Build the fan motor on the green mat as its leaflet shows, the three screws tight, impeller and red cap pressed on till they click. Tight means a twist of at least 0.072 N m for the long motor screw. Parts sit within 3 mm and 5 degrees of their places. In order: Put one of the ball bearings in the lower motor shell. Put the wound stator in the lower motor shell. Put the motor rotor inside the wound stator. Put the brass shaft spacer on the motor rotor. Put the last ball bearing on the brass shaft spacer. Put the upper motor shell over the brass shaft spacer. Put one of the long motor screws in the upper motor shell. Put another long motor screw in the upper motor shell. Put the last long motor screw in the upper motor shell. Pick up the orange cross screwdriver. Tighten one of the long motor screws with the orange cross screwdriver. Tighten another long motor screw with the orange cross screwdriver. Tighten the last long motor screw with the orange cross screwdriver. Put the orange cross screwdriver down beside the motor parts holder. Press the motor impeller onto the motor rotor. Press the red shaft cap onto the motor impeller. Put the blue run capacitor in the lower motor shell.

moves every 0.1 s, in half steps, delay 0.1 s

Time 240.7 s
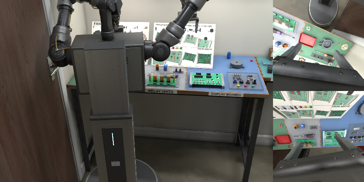C531 R571674712500600500600500501110e581593649 L460681680500600500400500499110e399600690

hold
B500500498
B500500494
B500500488
B500500481
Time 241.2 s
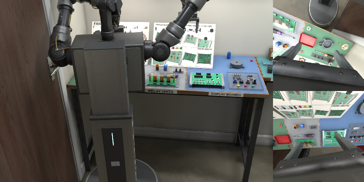C531 R572674711500600500600500500110e581593648 L461681680500600500400500500110e399600690

B500500474
R501500498 B500500468
R501500498 B500500462
R501500498 B500500456
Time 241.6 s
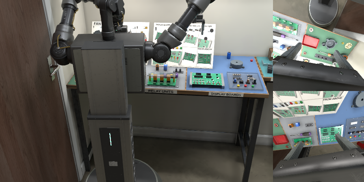C531 R580674702500600500600500492110e584593640 L467681680500600500400500508110e405600694

L501500498 B500500452
R501500498 B500500446
B500500441
B500500435
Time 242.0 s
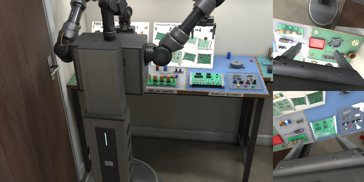C531 R593674683500600500597500478110e589593622 L478681677500600500402500522110e419600700

B500500432
R499498497 B500500427
B500500425
B500500420
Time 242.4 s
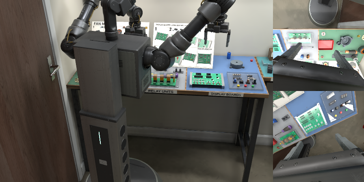C531 R607674654500600500591500459110e590593597 L493681672500600500409500541110e439600706

B500500417
R501500498 L501498498 B500500415
B500500414
B500500412
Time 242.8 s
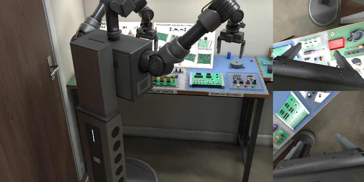C531 R616674617500600500579500438110e586593566 L509681661500600500421500562110e464600707

B500500411
B500500410
B500500408
B500500410
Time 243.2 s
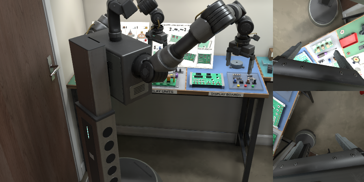C531 R614674576500600500560500420110e572593534 L523681646500600500440500580110e491600702

B500500411
B500500412
B500500414
B500500416
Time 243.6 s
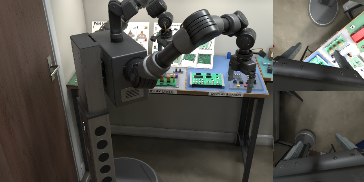C531 R603674537500600500538500408110e552593507 L532681628500600500462500592110e515600691

B500500417
B500500420
B500500425
B500500428
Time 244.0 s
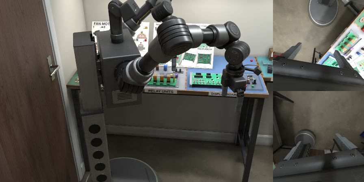C531 R584674505500600500516500401110e527593488 L537681610500600500484500599110e535600675

B500500433
B500500436
B500500442
R501500503 B500500447
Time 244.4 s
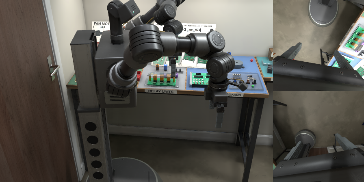C531 R564674483500600500497500400110e503593476 L537681595500600500503500600110e548600658

L501500503 B500500452
B500500458
B500500463
B500500470
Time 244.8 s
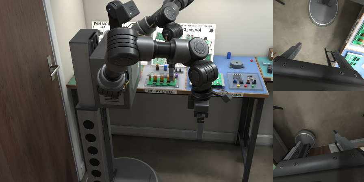C531 R547674470500600500483500401110e486593471 L536681585500600500517500599110e555600645

R502500501 B500500476
B500500482
R503498502 L501500503 B500500488
hold
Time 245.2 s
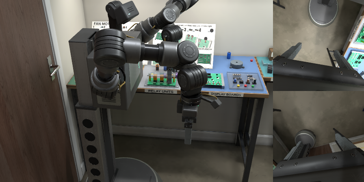C531 R539674465500600500477500403110e476593470 L534681580500600500523500597110e558600637

B505500499
B515500501
B526500501
B538500501
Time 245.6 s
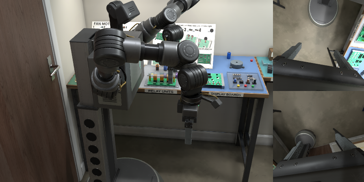C531 R541673464501600500476500403110e477593469 L537680579501600500524500597110e561600636

B548500501
B556500501
B562500501
B567500500
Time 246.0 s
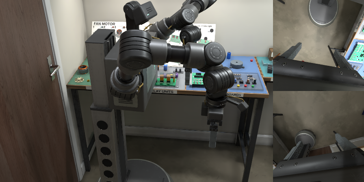C531 R562674459500600500477500403110e496593465 L558681574500600500523500597110e579600632

B570500500
B571500501
B569500501
B565500501
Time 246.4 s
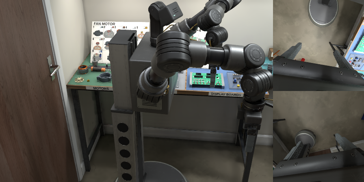C531 R590674452500600500477500403110e523593458 L586681567500600500523500597110e606600626

R496498502 B559500500
B551500500
B542500500
B531500501
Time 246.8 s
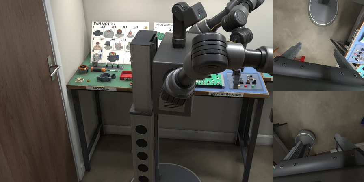C531 R613674447500600500477500403110e547593453 L609681562500600500523500597110e630600620

B521500500
hold
B502500503
B499500508
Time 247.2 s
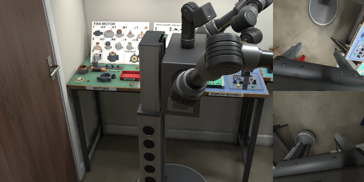C531 R621674445500600500477500403110e557593450 L616681560500600500523500597110e640600618

B499500515
B499500521
R506502501 L503502502 B500500527
B500500532
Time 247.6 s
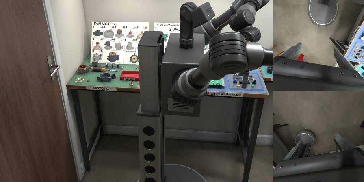C531 R626674449500600500481500402110e561593451 L616681564500600500519500598110e638600621

B500500538
R499498502 B500500544
B500500550
B500500554
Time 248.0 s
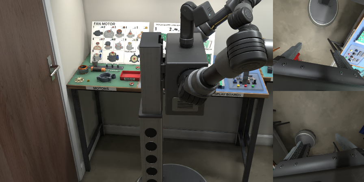C531 R640674460500600500493500400110e575593454 L617681573500600500507500600110e633600632

R501500503 L501500503 B500500558
B500500563
R501498503 B500500568
R501498503 B500500572
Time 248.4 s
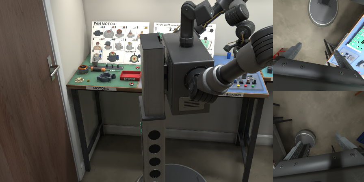C531 R660674479500600500510500400110e595593462 L618681587500600500490500600110e624600647

L501500503 B500500575
B500500579
B500500582
B500500584
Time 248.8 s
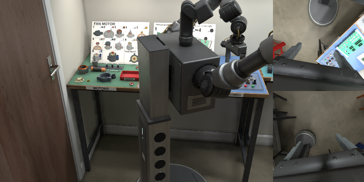C531 R679674508500600500531500405110e620593477 L615681604500600500469500595110e608600663

B500500585
B500500589
B500500590
B500500591
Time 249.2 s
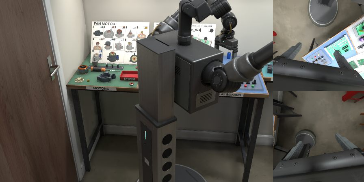C531 R693674545500600500554500416110e643593500 L607681622500600500446500584110e586600678

B500500590
B500500591
B500500591
B500500589
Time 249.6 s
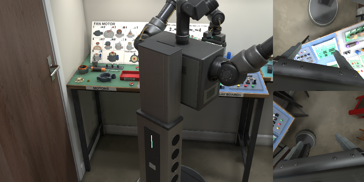C531 R697674586500600500574500432110e660593530 L594681638500600500426500568110e559600687

B500500589
B500500586
B500500585
B500500582
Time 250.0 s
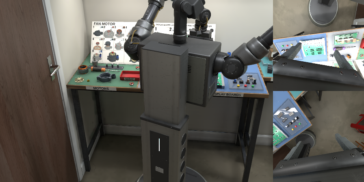C531 R691674626500600500588500453110e669593562 L578681650500600500412500547110e532600688

B500500580
B500500576
B500500573
B500500570
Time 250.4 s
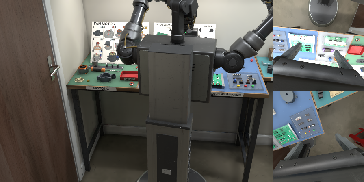C531 R677674659500600500597500474110e670593592 L562681657500600500403500526110e508600684

B500500564
B500500560
R501500498 B500500555
B500500550
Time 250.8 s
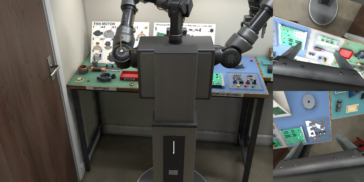C531 R660674683500600500600500492110e666593617 L547681660500600500400500508110e489600676

R501500498 B500500546
B500500541
B500500534
R501500498 B500500528
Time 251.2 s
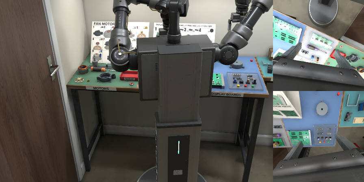C531 R647674697500600500600500505110e660593634 L537681661500600500400500495110e477600669

L503500499 B500500522
B500500516
R502500497 B500500510
hold
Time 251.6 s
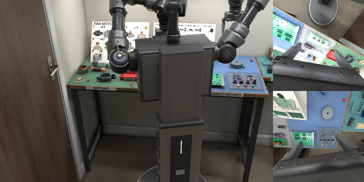C531 R640674703500600500599500511110e657593642 L533681660500600500401500489110e471600664

hold
hold
L488512519500496500460e490494494
L475528541500492500460e479500499
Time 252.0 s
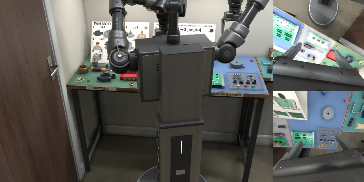C531 R640674703500600500599500511110e656593642 L533681660500600500401500489110e471600664

L459542562500484500460e468518513
L452552574500478500460
L450556582500476500464
L450558582500476500500
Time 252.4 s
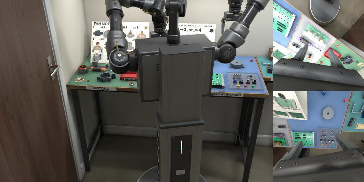C531 R640674703500600500599500511110e656593642 L525690673500600500403500477060e465603666

L448556581502474501500
L448556581503474499500
L447554582503474499500
L446558584500474500500
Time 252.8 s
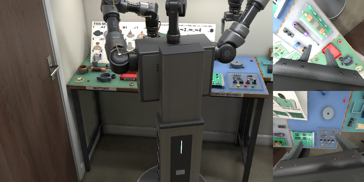C531 R640674703500600500599500511110e656593642 L515701689500600500408500461046e459613672

R499500502 L446556584500474500500
L449556583502474501500
L449554583502474501500
L449554583502476501500
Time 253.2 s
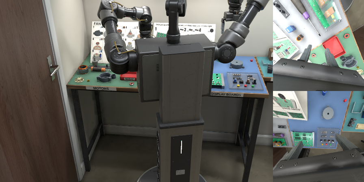C531 R640674703500600500599500511110e656593642 L504712706500600499416499445046e454623676

L450556584503476499500
L453558584503474499500
L454562578502474501500
L458562568502478501500
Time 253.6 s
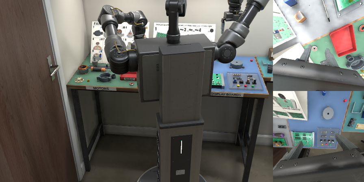C531 R640674703500600500599500511110e656593642 L495724722500600499427500431046e454632680

L475550541503486499500
L488534519
L501518503
hold
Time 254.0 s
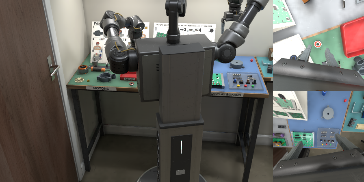C531 R640674704500600500599500511110e656593642 L490733730500600500433500425046e455641683

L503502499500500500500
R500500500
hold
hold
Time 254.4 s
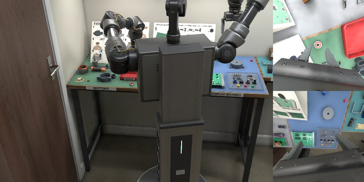C531 R640674703500600500599500511110e656593642 L490733730500600500433500425046e456642683

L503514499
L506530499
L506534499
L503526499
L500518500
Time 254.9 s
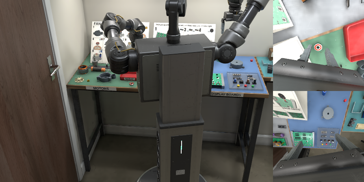C531 R640674703500600500599500511110e656593642 L491738729500600500433500425046e456645684

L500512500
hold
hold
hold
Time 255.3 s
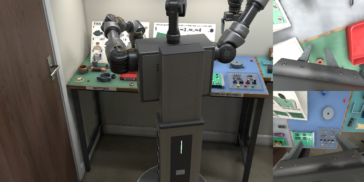C531 R640674703500600500599500511110e656593642 L491741729500600500433500425046e457647684

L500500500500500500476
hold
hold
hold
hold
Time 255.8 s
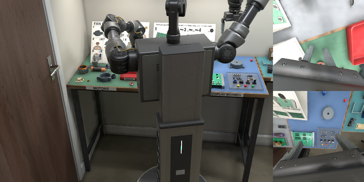C531 R640674703500600500599500511110e656593642 L491741730500600500433500425028e457647684

hold
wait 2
L498482499500500500524
L496466500500496500500
L489460503500470500500
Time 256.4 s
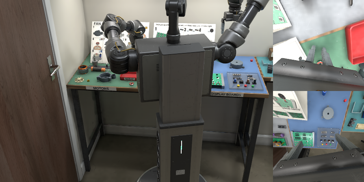C531 R640674703500600500599500511110e656593642 L491739730500600500433500425030e456646684

L483470504500440500500
L479478508500422500500
L476484509500418500500
L473488509500418500500e489500498
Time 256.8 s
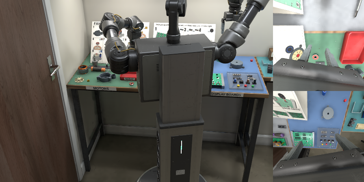C531 R640674703500600500599500511110e656593642 L488733731500600500468500405046e454644683

L470490510500418500500e492494497
L470490510500418500500e492494497
L472492511500418500500e492496497
L474492512500418500500e494498499
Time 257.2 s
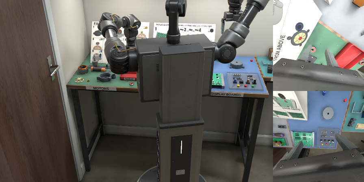C531 R640674703500600500599500511110e656593642 L482731733500600500523500403046e452643682

L474494512500418500500e494500499
L472496511500418500500e494500499
L473502509500422500500
L480510509500448500500
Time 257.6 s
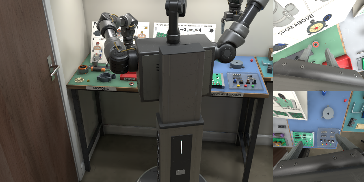C531 R640674703500600500599500511110e656593642 L477730735500600500571500430046e450643682

L488520504
L494520501
L499512502
hold
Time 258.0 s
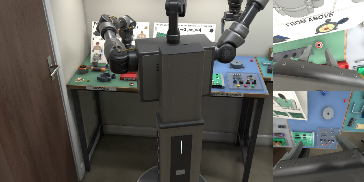C531 R640674703500600500599500511110e656593642 L475733736500600500582500443046e450646682

hold
hold
L500514500
L500530500
L501536498
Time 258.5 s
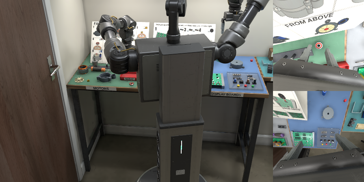C531 R640674703500600500599500511110e656593642 L475734736500600500582500442046e450647683

L500528500
L500518500
L500512500
hold
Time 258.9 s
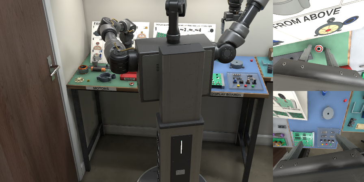C531 R640674703500600500599500511110e656593642 L475740736500600500582500442046e450651683

hold
hold
L500500500502500501476
hold
hold
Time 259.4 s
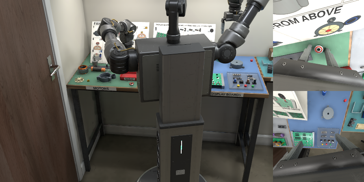C531 R640674703500600500599500511110e656593642 L475741736500600500582500442046e450651683

hold
hold
hold
hold
L500500500500500500504
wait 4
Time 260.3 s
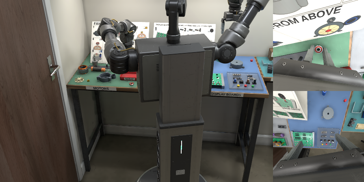C531 R640674703500600500599500511110e656593642 L475741736500600500582501442029e450651683

L499484497
L496468495
L480452476
L461450453498500499500
L440458433e407452457
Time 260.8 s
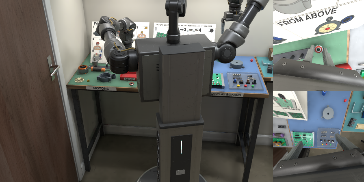C531 R640674703500600500599500511110e656593642 L474736735500600500582501442029e447648682

L430474424e405452448
L428484418
L428486418
L428486418
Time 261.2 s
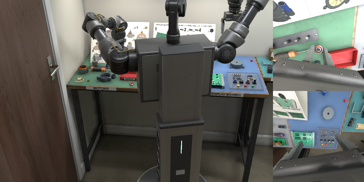C531 R639674703500600500599500511110e656593642 L461729721500600501582500442029e429639673

L430486419
L431486417
L433490419
L443502432
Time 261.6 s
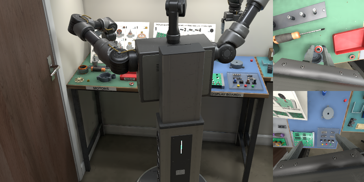C531 R639674703500600500599500511110e656593642 L447727705500600500582500442029e411637660

L455516447498500499500
L472522469
L487522487
L496516500
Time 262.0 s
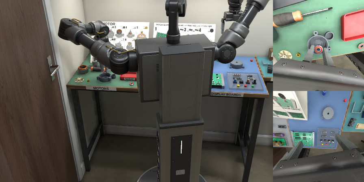C531 R639674703500600500599500511110e656593642 L438729693501600500582499442029e401639650

L499510502
L500504500
L500502500
hold
